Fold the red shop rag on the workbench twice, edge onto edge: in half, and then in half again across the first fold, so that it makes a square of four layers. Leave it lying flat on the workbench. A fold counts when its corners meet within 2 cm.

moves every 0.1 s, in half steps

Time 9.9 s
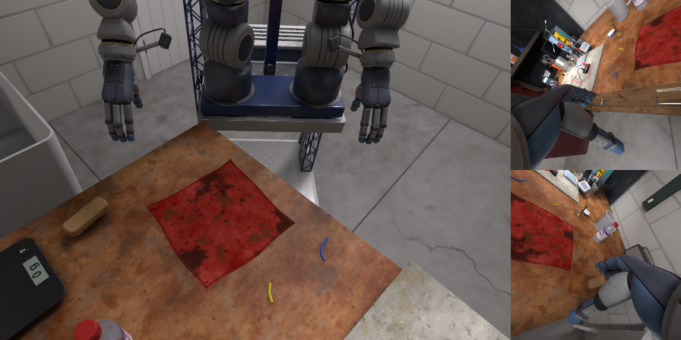C550 R443610374500600500503500400081t513490603i518589604m503590605r489590602e482517452 L561610380500600500497500600081t513510603i518411604m503411605r489410602e555519473

R500498503 L500498503
hold
Le517502502
Le528502503
Le528502503
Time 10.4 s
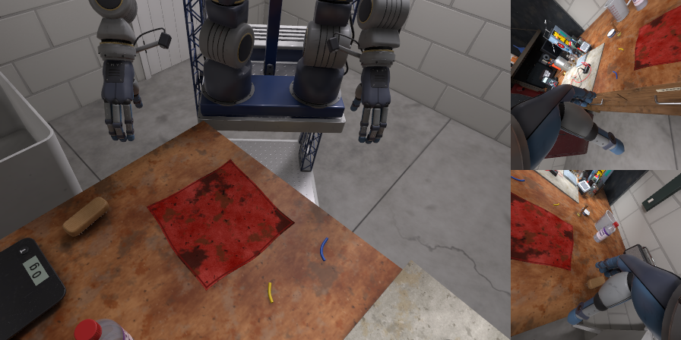C550 R443609375500600500503500400081t513490603i518589604m503590605r489590602e482517452 L561610380500600500497500600081t513510603i518411604m503411605r489410602e558519474

Le527502502
Le527504502
Le527504502
Le528504503
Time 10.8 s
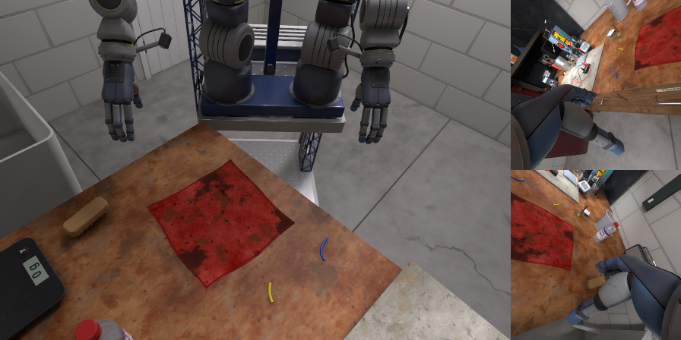C550 R443610375500600500503500400081t513490603i518589604m503590605r489590602e482517452 L561610380500600500497500600081t513510603i518411604m503411605r489410602e564520475

Le530506502
Le531506501
Le534506501
Le537508502
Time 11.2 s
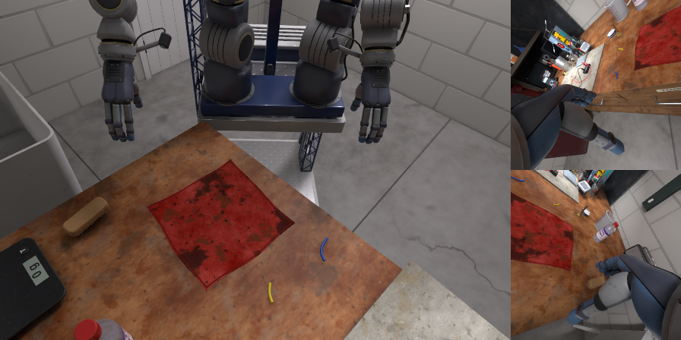C550 R443609374500600500503500400081t513490603i518589604m503590605r489590602e482517452 L562610380500600500497500600081t513510603i518411604m503411605r489410602e571521475

Le540510499
Rt500502501i500498501m500498500r500498500 L498498501t500498501i500502501m500502500r500502500e544512498
R502504496500496500500t500512501i500488501m500488500r500488500 L486504495500496500500t500489501i500512501m500512500r500512500e510500484
R505512491500490500500t500511501 L467512487500492500500t500489501r500512500
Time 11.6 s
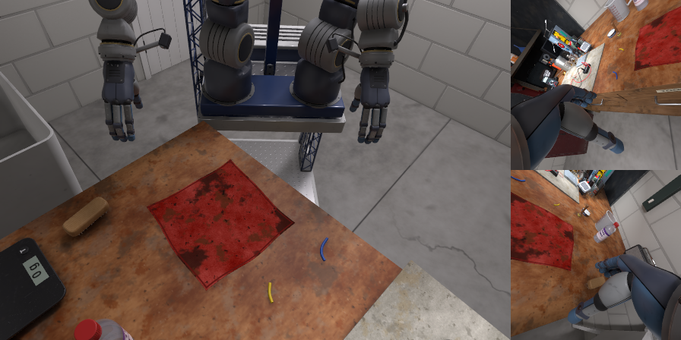C550 R443610374500600500504500400081t513493604i518586605m503587605r489587602e481517451 L560610379500600500496500600081t513507604i518414605m503413605r489413602e578522474

R508522484500486500500t500513500i500488500m500488500r500489500 L443520479500486500500t500487500i500512500m500512500r500512500
R510530477498480501500t500511500i500490500m500488500r500489500 L423530476500480500500t500489500i500510500m500512500r500512500
R512534473500476500500t500512500i500489500m500488500r500488500 L414536478500476500500t500488500i500511500m500512500r500512500
R513534472500476500500t500506500i500490500m500489500r500489500 L411536483498476501500t500497500i500501500m500502500r500506500
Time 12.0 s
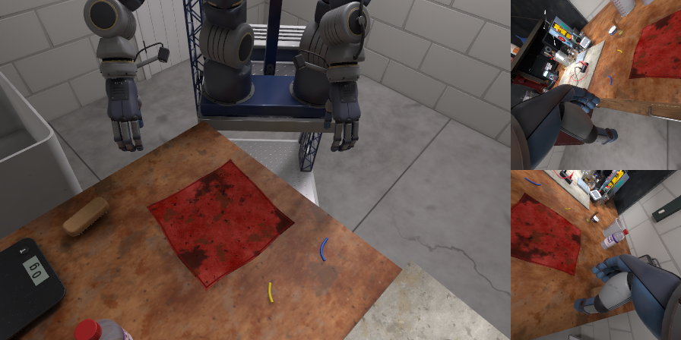C550 R445616369500600500519501402050t513508605i518570606m503571605r490571602e477518443 L545617374501600501482499598050t513492605i518430606m503430605r490429602e558517460

R513534472499476498500t500505500i500496500m500495500r500495500 L410534492498476501500t501485498i500507499m500503499r500505500
R513534472499476498500t500504500i500497500m500497500r500497500 L409532497498474501500t500496500i500504500m500504500r500504500
R513530472498476501500t499500500i500499500 L410530505500474503500t500496500m500505500
R515528473498476501500t500508499i500493499m500496499 L409528513500476503500i500501500m500502500r500502500
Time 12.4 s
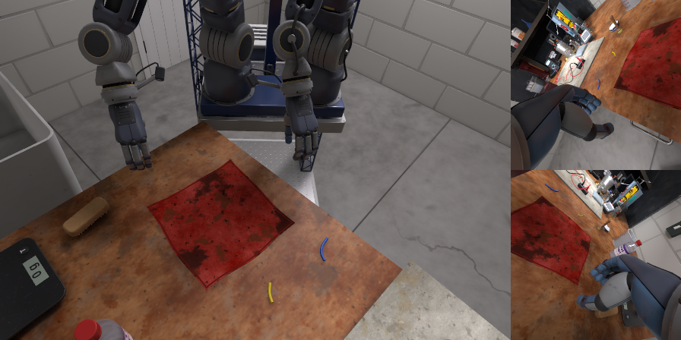C550 R448624362500600500536500407039t513513605i518565606m503565605r490565602e472521432 L525624373500600500464500593037t513485604i518435605m503434605r490435602e546518446

R515530473500476500500t500501500i500498500m500499500 L411530519500476500500t501485497i500509498m500503499e431516457
R512532473500476500500i500501500 L410532522500476500500t500501500i500501500m500501500
R512536473500478500500i500503500 L413536522500476500500i500499500
R513544475500478500500t500499500m500501500 L419542520500478500500t499508501
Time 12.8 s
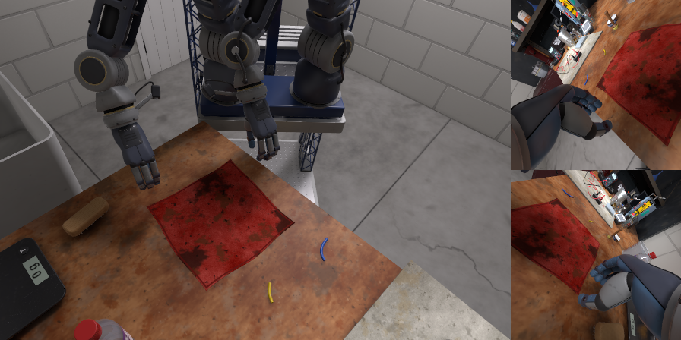C550 R451632356500600500553500415036t512515605i518563605m503563605r490565602e467526421 L505632377500600500447500585032t513482604i518438605m503436605r490435602e530522437

R513552477500480500500 L427550517500480500500
R511556481500484500500 L439556512500484500500
R507550487499488498500 L455550510500488500500
R504536492497492500500 L471538508498492501500
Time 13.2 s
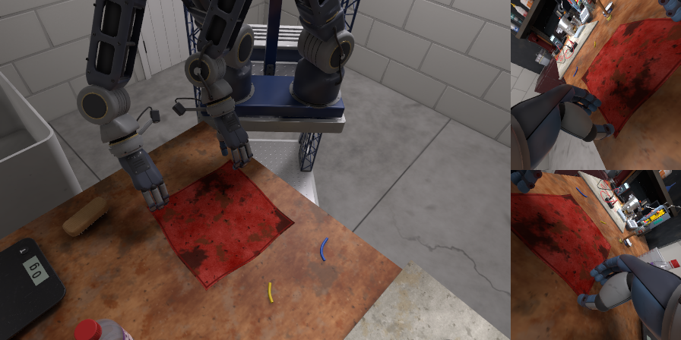C550 R453644351500600500563500423037t512514604i518564605m503564605r490565602e461533411 L491644380501600500437500578037t513485604i518436605m503435605r490435602e514531429

R503520498 L485522507
hold
R501500502
hold
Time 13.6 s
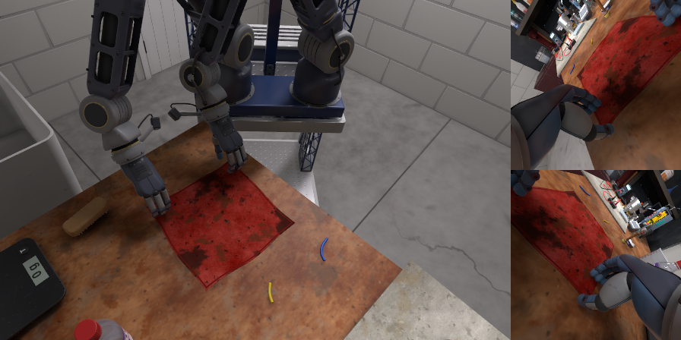C550 R453647350500600499564499423037t512514604i518564605m503564605r490565602e459534409 L489647380500600499436500577037t513485604i518436605m503435605r490435602e511533429

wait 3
R502496503 L501496502
hold
hold
R501508502503498500500 L502508503501498502500
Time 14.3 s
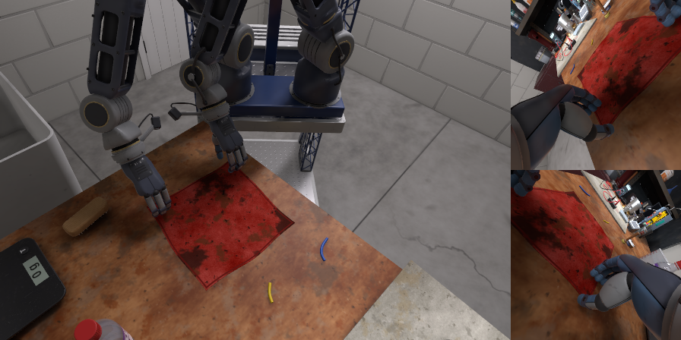C550 R454646350500600499564499423037t512514604i518564605m503564605r490565602e459534409 L489646380500600500436500577037t513485604i518436605m503435605r490435602e512532429

R501516502 L502518503
R500516500 L503518500
R500510503 L500512500
R501504502
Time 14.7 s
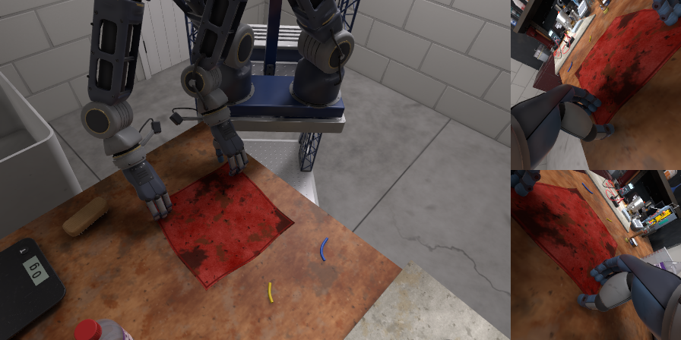C550 R454650350500600501565500424037t512514604i518564605m503564605r490565602e458536407 L489650380500600500435500576037t513485604i518436605m503436605r490435602e510534427

L500502503502500499500
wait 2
Li500499501
R500502503i500501501m500501501 L500504503m500500501
Rt500505500i500496501m500496501r500495500 Lt500495500i500504501m500504501r500505500
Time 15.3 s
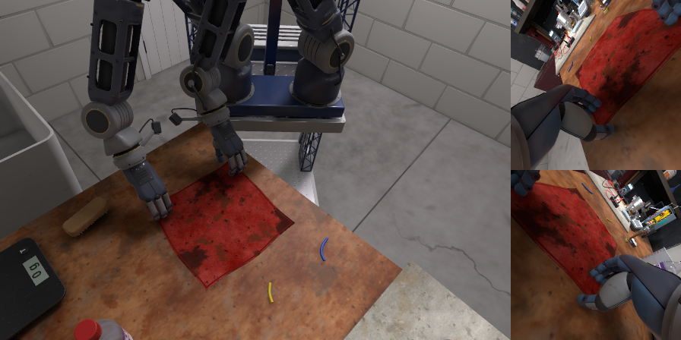C550 R454650350500600500565500424037t512514604i518563605m503564605r490565602e458536407 L489650380501600500435500576037t513485604i517436605m503436605r490436602e509534427

Ri500496500 Li500505500
Rt500505500i500494500m500495500r500495500 Li500506500m500505500r500505500
Rt500504500i500493500m500495500r500495500 Lt500496500i500507500m500506500r500505500
Rt500504500m500495500r500495500 L499504506t500497500r500505500
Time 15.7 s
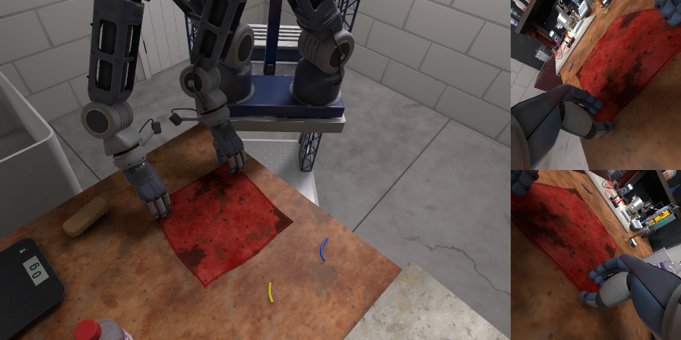C550 R454650350500600500565500424026t513520604i518558606m503558605r490558602e458536407 L490649380501600500435500576026t513480604i517441606m503442605r490442602e509534427

Rt500504500i500494500m500495500r500495500 Lt500497500i500507500m500505500r500505500
Rt500504500i500493499m500495500r500494500 Lt500496500i500507499m500506500r500505500
Rt500504500i500493499m500495500r500495500 Lt500496500i500508499r500505500
R501502504t500504500i500494500m500495500r500494500 L501502504t500496500i500507500m500505500r500505500
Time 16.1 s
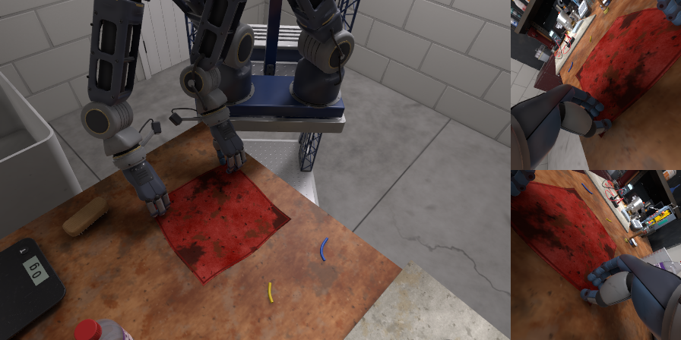C550 R454650350500600500565500424015t513524605i518551605m503552605r490552602e458536407 L489650380500600500435500576015t513476604i517448605m503448605r490448602e509534427

Rt500505500i500495500m500495500r500494500 L500502503t500496500m500505500r500505500
Rt500505500i500495500m500495500r500494500 L500504503t500496500i500505500m500505500r500505500
Rt500505500i500494500m500495500r500494500 Lt500496500i500507500m500505500r500505500
R500502503t500505500i500495500m500495500r500494500 Lt500495500m500505500r500506500
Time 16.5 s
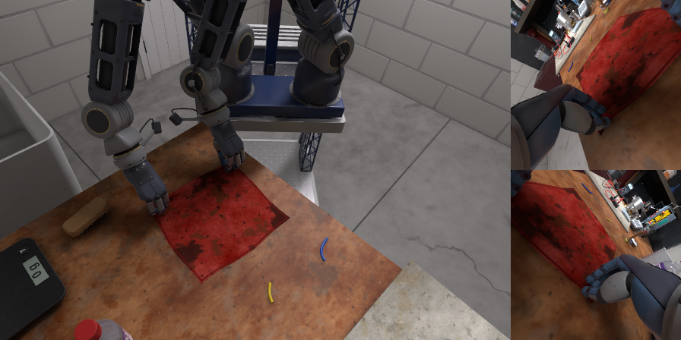C550 R454650350500600500565500424004t513529605i518546606m504546605r489545603e458536407 L489649380500600500435500576005t513472604i517454606m503454605r490454602e509534427

Rt500505500i500494500m500495500r500494500 Lt500495500i500507499m500505500r500506500
R500504503t500505500i500494499m500495500r500494499 Lt500495500i500507498m500506500r500506500
Rt500506500i500494498m500495500 Lt500495500m500505500r500505500
Rt500502499m500495499 Lt500498500i500503499
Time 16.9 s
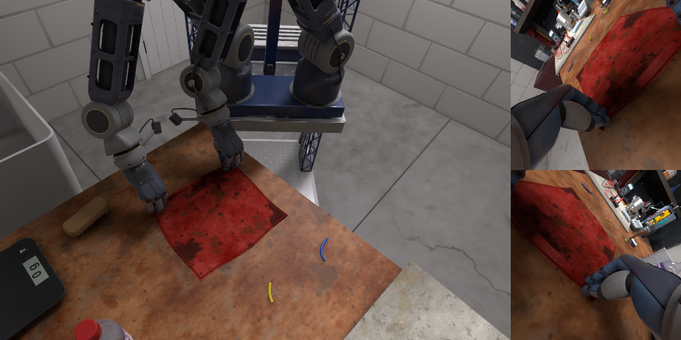C550 R454649350500600500565500424000t513531606i518543606m503543606r489539602e458536407 L489649380500600500435500576000t513470605i518458606m503458606r489460603e510534427

R498502504t500507498m500498499r500499500 Lt500490497i499507498m500502499
Rt501515494i498490496m500496497 L499504506t501482493i499512495m501505497
Rt502523491i498487494m501495497 Lt502476490i498515493m501506496
Rt502524490i498486494m501494497 L501502504
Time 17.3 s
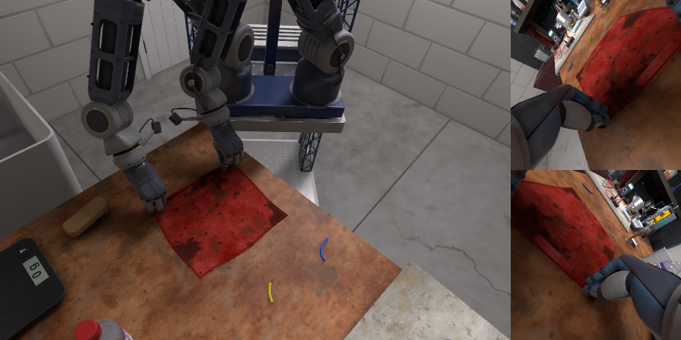C550 R454650350500600501565500424000t512532605i517542606m504542605r489538602e458536407 L489650380500600501435500576000t514468605i521459605m504460605r489462603e510534427

Li495513494
hold
hold
hold
R503490500 L504490502
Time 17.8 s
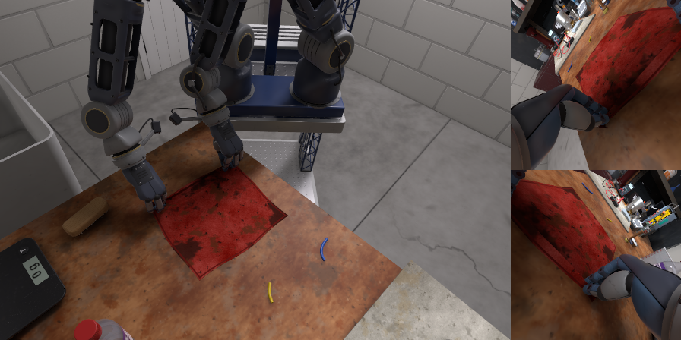C550 R454649350500600501565501424000t513533605i519542605m504542605r489538602e458536407 L489649380500600501435499576000t513468605i519458605m504460605r489462603e510534427

R508474497 L508474497498500501500
R516456485501502502500 L515456486500500503500
R523444474504502505500 L526446475504500505500
R533448464510500510500 L534448463510502510500
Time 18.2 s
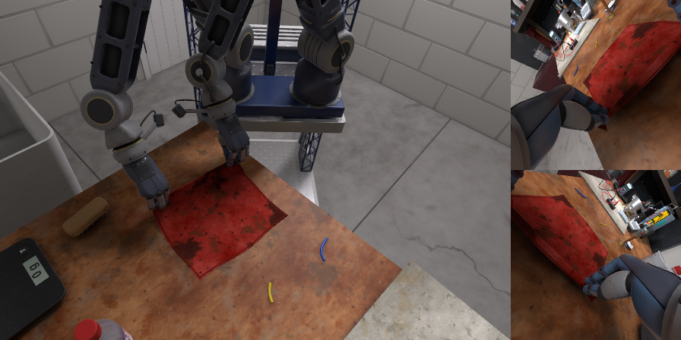C550 R457641347499600502564503423000t513533605i519542605m504542605r489538602e464532410 L492641377498600502435497576000t513468605i519458605m504460605r489462603e517530429

R541458455515500513500 L540456454515502513500
R546468449518500516500 L546468449518500514500
R549478446519500518500 L548480447521500517500
R549494446520500520500 L548496445520500520500
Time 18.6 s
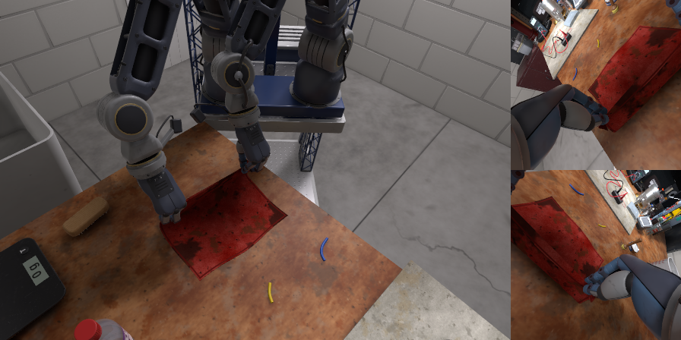C550 R467634335485597517563523426000t513533605i519542605m504542605r489538602e476533405 L503634365485597518437477574000t513468605i519458605m504460605r489462603e529526426

R549510446522502518500 L548508445520500520500
R548522447521502517500 L548522447521500517500
R546532451519500518500 L545532450520500515500
R539538459517500515500 L538538458517502515500
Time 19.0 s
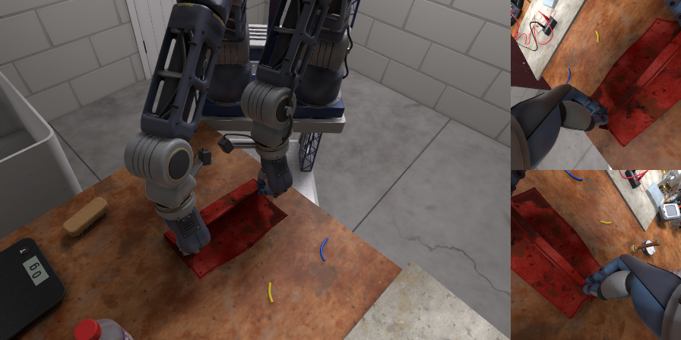C550 R477640324472590533558543431000t513533605i519542605m504542605r489538602e489542393 L512640353473591532441458569000t513467605i519458606m504460605r489462603e537530413

R533542467513500510500 L531542468513502513500i497515493
R521536478509500508500 L521536478509500508500
R513526487505500506500 L513526487505500503500
R505512493 L506512495
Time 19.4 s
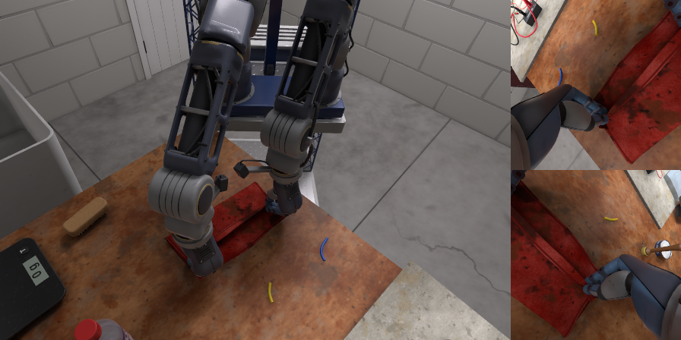C550 R481647319467586538555550434000t513533605i519542605m504542606r489538602e495551385 L516647349468587538444450567000t513467605i519458606m504460605r489462603e541535404

hold
R501498502
L501500502
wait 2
L498498501501500502500
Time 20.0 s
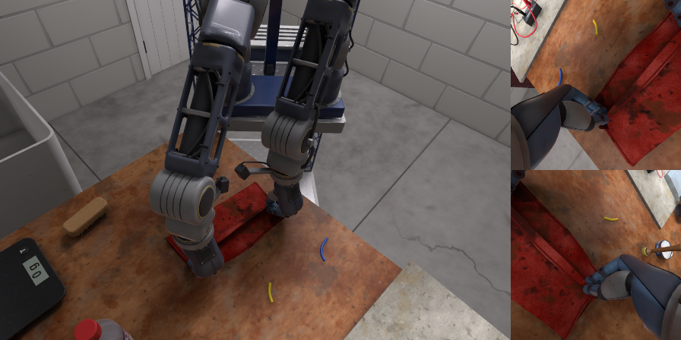C550 R481647319467587538555550433000t513533605i519542605m504542606r489538602e495552384 L517647349468587538444451567000t513467605i519458606m504460605r489462603e541536403

R498498501
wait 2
R500498503
L500498503
Rt502519492i498489495m500496497r500503501 Lt502482493i498512495m500503498r500498500
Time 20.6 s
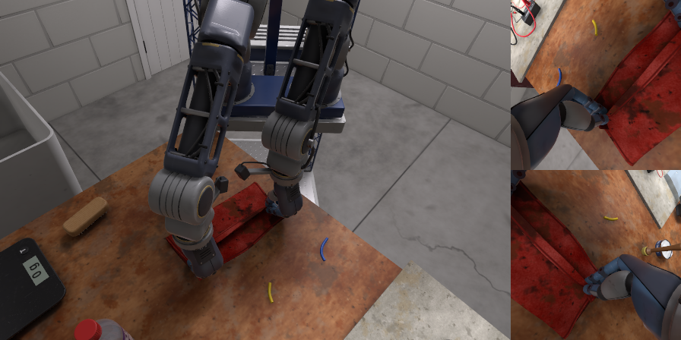C550 R481647319468587538555550433000t513533605i519542605m504542606r489538602e495552384 L516647348468587538445450566000t513467605i519458606m504460605r489462603e542536403

R500496503502500499500t501504497i499502499m499506499r500508501 L500496503t501496497i499498499m499492500r499490501
R500494503495500494500t500487500i500516501m499518501r499521501 L498496504492498493500t500512500i500484501m499485501r499476502
R500496503482500484500t500481500i498520501m499520500r500521500 L498498504482498484500t499518500i500480500m500481501r499475501
R497498505474500477500t500478500i498520499m500517500e458472520 L498498504476500478500t500521501i499480499m500484500r501485499
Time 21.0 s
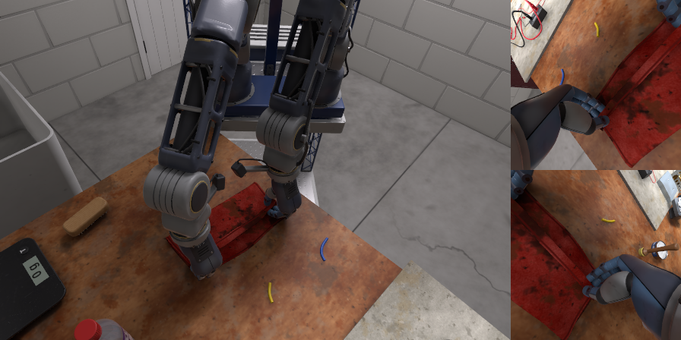C550 R481647319473590533558543431016t513526604i519553606m503556606r489554603e491549386 L516647349473591533441458569015t513474604i519447606m503447606r488443604e537535406

R497498505472500477500t500488500i498512499r501509499 L497498505472500477500t500512500i499489499m500489500r501493498
R498500504472500477500t500496500i499505499m500503500r500505499 L497500505472500477500t500504500
R498502504472500477500 L498502504472500477500
R498504504472500477500r500502500 L500504503472500477500
